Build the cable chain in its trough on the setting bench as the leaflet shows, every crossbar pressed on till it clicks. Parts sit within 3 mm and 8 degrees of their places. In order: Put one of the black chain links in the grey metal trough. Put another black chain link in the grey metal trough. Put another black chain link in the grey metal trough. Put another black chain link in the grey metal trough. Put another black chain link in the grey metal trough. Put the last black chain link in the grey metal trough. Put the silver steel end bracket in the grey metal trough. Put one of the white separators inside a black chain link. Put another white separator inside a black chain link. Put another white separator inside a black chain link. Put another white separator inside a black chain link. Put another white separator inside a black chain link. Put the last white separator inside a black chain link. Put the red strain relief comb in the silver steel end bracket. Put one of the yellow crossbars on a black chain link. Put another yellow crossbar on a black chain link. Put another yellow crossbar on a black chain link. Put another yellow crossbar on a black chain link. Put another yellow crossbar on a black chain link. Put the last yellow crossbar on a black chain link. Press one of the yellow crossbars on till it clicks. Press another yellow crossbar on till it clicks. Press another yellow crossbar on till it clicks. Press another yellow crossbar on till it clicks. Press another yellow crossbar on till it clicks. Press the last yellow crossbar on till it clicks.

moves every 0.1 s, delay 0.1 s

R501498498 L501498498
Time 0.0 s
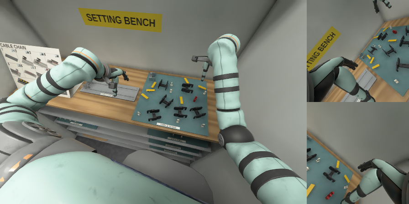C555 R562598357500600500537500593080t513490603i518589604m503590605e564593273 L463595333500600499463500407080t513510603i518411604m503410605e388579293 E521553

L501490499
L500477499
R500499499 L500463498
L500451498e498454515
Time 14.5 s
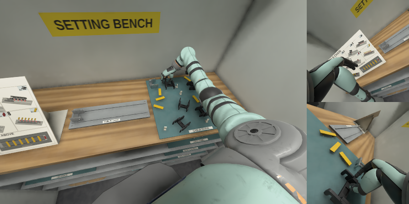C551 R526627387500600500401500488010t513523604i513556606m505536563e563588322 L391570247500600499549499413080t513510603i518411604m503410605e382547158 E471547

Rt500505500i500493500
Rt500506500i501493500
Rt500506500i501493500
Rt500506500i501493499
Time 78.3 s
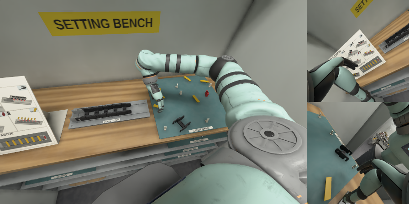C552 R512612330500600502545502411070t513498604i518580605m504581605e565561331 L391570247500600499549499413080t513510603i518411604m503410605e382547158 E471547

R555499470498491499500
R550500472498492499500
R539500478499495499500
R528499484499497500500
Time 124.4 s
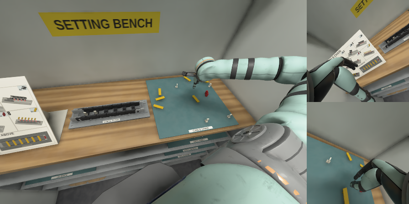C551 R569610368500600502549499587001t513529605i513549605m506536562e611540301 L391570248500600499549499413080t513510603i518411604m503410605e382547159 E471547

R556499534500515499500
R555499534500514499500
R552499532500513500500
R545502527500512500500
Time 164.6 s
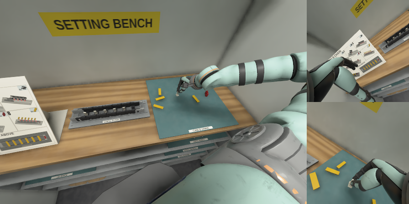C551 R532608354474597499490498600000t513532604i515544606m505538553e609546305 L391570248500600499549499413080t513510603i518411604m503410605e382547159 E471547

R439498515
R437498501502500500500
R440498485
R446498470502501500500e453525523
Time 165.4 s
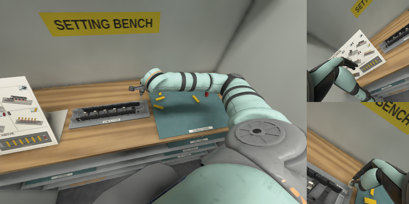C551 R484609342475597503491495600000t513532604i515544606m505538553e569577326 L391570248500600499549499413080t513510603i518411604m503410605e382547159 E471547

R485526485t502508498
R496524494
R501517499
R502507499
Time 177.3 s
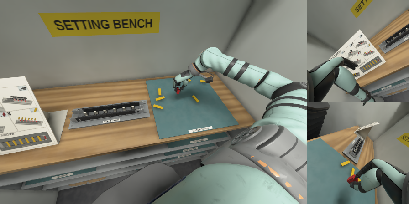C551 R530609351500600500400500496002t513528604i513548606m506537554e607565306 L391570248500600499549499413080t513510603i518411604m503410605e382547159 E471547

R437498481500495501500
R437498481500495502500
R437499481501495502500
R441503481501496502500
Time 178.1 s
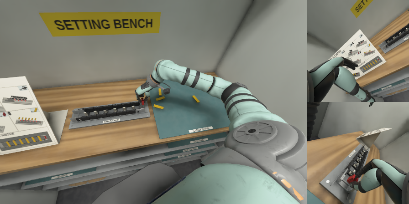C551 R490620339499600499401499484002t513528604i513548606m506537554e581582319 L391570248500600499549499413080t513510603i518411604m503410605e382547159 E471547

R501513499
hold
R500499499
hold
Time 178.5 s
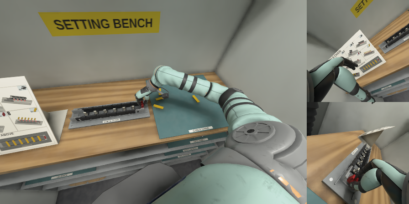C551 R490623339498600500401498485002t513528604i513548606m506537554e581585318 L391570247500600499549499413080t513510603i518411604m503410605e382547159 E471547

R500499499
R500501499500499500500
R500503498500498500500
R500503498
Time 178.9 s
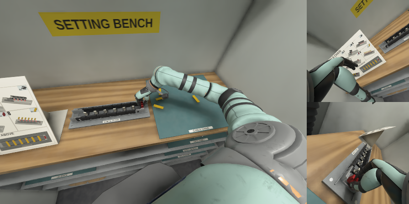C551 R490625338498600500401498483002t513528604i513548606m506537554e580586318 L391570248500600499549499413080t513510603i518411604m503410605e382547159 E471547

R500503499
R501503500
R501503500
R501503499
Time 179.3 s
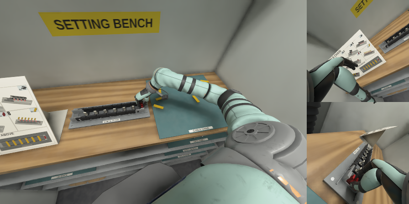C551 R490627339498600500402498483002t513528604i513548606m506537554e580587317 L391570248500600499549499413080t513510603i518411604m503410605e382547159 E471547

R501503499
R501502499
hold
hold
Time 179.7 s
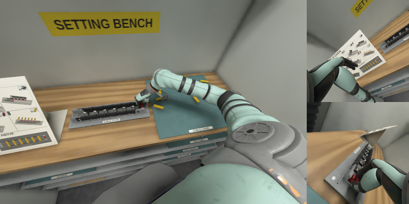C551 R490628338498600500402498483002t513528604i513548606m506537553e580587317 L391570248500600499549499413080t513510603i518411604m503410605e382547159 E471547

Rt501507498i501493498m500500499
R501499500t500502499i500498499
Rt500499500i500501500m500500501
Rt500499500i500501500m500500501
R500498499t500498500i500502500
Rt500498500i500502500
R501497499t500494500i499507500m500500501
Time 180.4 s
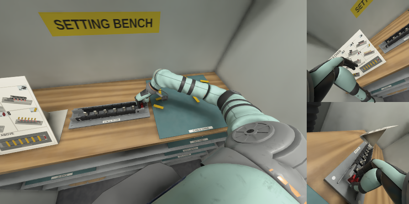C551 R490628338498600500402498483004t512526605i513550606m506537554e580587317 L391570248500600499549499413080t513510603i518411604m503410605e382547159 E471547

R501494499t500490500i499511500m500501503
R501483499t501486500i500515500m500501504
R503473500500504500500t500483500i500517500m500499506
R514473501500516500500t500482500i500518500m499499505
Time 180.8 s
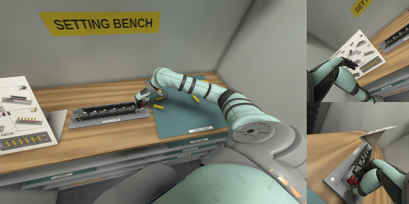C551 R490623338498600500401498484023t513515605i513563606m506538557e581583319 L391570247500600499549499413080t513510603i518411604m503410605e382547159 E471547

R528479503500528499500t500486500i500514500
R543487504500529499500i500508499m500500502
R551496504500524499500e544480475
R539506503500515499500
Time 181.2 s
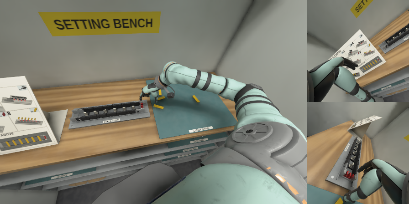C551 R504615340500600501402499522047t513498605i513579606m505537562e599574311 L391570247500600499549499413080t513510603i518411604m503410605e382547158 E471547

R521512502499506500500
R508508502499502500500
R502502501
hold
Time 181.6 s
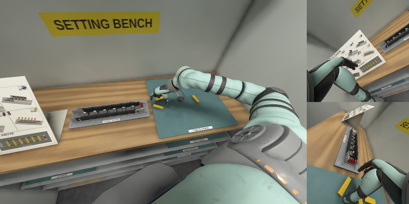C551 R513619341500600500405500531048t513498605i513580605m505537562e603573308 L391570248500600499549499413080t513510603i518411604m503410605e382547159 E471547

hold
hold
hold
hold
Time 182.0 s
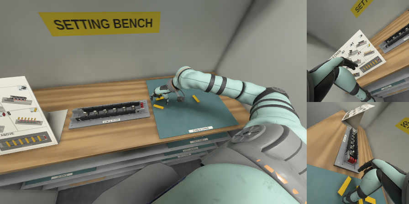C551 R513619341500600500405500531048t513498605i513580605m505537562e603573308 L391570248500600499549499413080t513510603i518411604m503410605e382547159 E471547

hold
hold
R501509499
R501518499
R501520499
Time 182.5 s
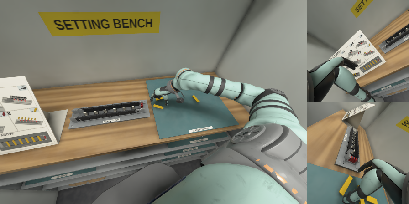C551 R513622341500600500405500531048t513498605i513580605m505537562e603575307 L391570248500600499549499413080t513510603i518411604m503410605e382547159 E471547

R501519500
R500513500
R500508499
hold
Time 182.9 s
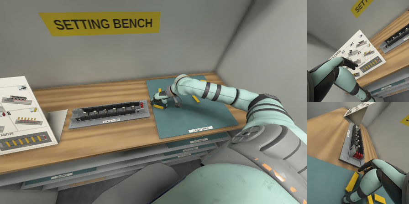C551 R513630341500600500405500531048t513498605i513580605m505537562e601580305 L391570248500600499549499413080t513510603i518411604m503410605e382547159 E471547

hold
hold
Rt500505500i500494500
Rt500510500i500488500
Rt500511500i500487500
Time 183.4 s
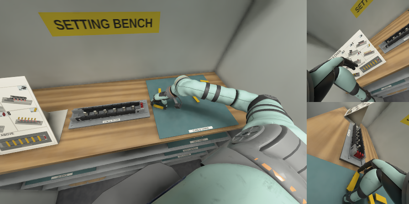C551 R513630341500600500405500531043t513501605i513577605m505537562e601580305 L391570248500600499549499413080t513510603i518411604m503410605e382547159 E471547

Rt500510500i500495500
Rt500501500i500497500
Rt500506500i501491500m500500498
Rt501511500i502484499m500500497
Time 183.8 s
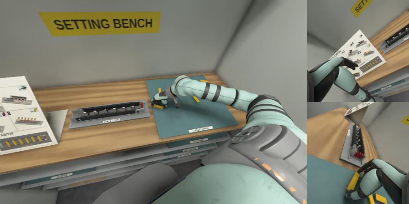C551 R513630341500600500405500531036t513505605i512571605m506537562e601580305 L391570248500600499549499413080t513510603i518411604m503410605e382547159 E471547

Rt501514500
R501492499t501516499i501485498m500500497
R500480499
R500465499m500500497
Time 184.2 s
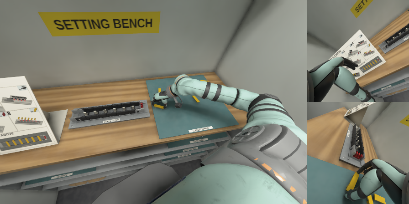C551 R513626341500600500405500531035t513505605i513569605m506537558e602578306 L391570248500600499549499413080t513510603i518411604m503410605e382547159 E471547

R499450499500502500500i501485498
R487454490500503500500
R466473476500504500500m500500498e478503519
R451488467500507500500e461521525
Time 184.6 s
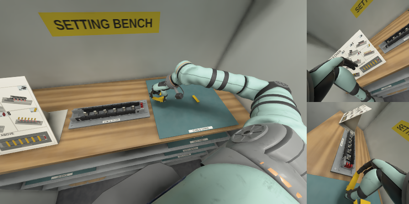C551 R505610336500600500406500535035t513505605i513569605m506537556e598571313 L391570248500600499549499413080t513510603i518411604m503410605e382547159 E471547

R445495465500509500500e448526527
R442497469500511500500m500500498e436526525
R438498476500514501500
R436498484500518501500
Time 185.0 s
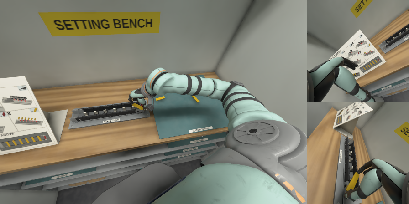C551 R483609324501600500412501548035t513505605i513569605m506537554e579580321 L391570248500600499549499413080t513510603i518411604m503410605e382547159 E471547

R435498492500521501500
R434498498500523501500
R435499502500526501500
R435499505500528501500
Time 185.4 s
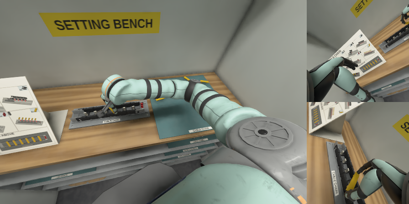C551 R453609322501600500433501574035t513505605i513569605m506537553e543583326 L391570248500600499549499413080t513510603i518411604m503410605e382547159 E471547

R435499506500529501500
R442504504501528501500
R453512503501524501500
R469519503501517502500
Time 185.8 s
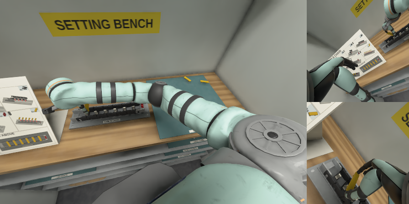C551 R426611324501600500469501595035t513505605i513569605m506537553e510578316 L391570248500600499549499413080t513510603i518411604m503410605e383547159 E471547

R489523502500508502500
R501519501
hold
R502501501
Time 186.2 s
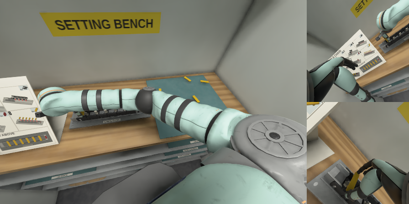C551 R420619325500600500480500598035t513505605i513569605m506537553e500578308 L391570248500600499549499413080t513510603i518411604m503410605e383546159 E471547

hold
hold
R502500500
R502502502
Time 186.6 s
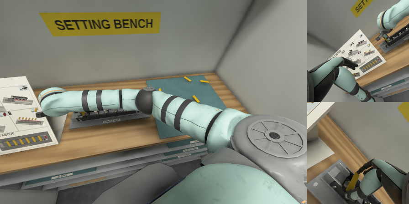C551 R420619325500600500480500598035t513505605i513569605m506537553e500578308 L391570248500600499549499413080t513510603i518411604m503410605e383547159 E471547

R502504502
R502504500
R502503499
R501503500
